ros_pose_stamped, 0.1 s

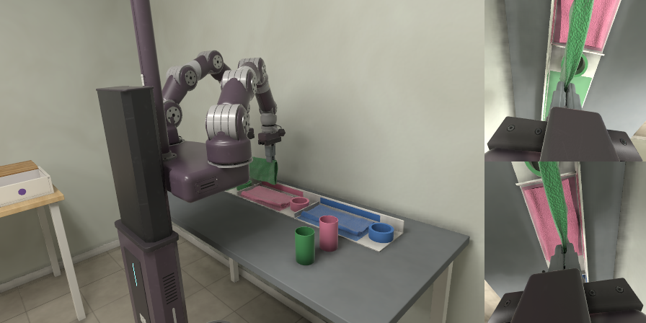R 491 85 179, 0 0 -100, 100 2 0, 7. L 492 261 173, 0 0 -100, -100 0 0, 6. Base. Camera -497 -931 593, 60 74 -28, 76 -64 -7
right_pose: {position: {x: 0.4907, y: 0.0851, z: 0.1790}, orientation: {x: 0.701, y: 0.713, z: 0.000, w: 0.001}}
right_gripper: {position: 0.0067}
left_pose: {position: {x: 0.4917, y: 0.2611, z: 0.1725}, orientation: {x: 0.707, y: -0.707, z: 0.002, w: 0.002}}
left_gripper: {position: 0.0064}
base: {forward: 0.0000, left: 0.0000, turn_left: 0.000}

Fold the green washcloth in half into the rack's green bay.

right_pose: {position: {x: 0.4904, y: 0.0861, z: 0.1791}, orientation: {x: 0.701, y: 0.713, z: -0.001, w: 0.002}}
right_gripper: {position: 0.0061}
left_pose: {position: {x: 0.4914, y: 0.2623, z: 0.1724}, orientation: {x: 0.707, y: -0.707, z: 0.002, w: 0.002}}
left_gripper: {position: 0.0052}
base: {forward: 0.0052, left: 0.0579, turn_left: 0.001}
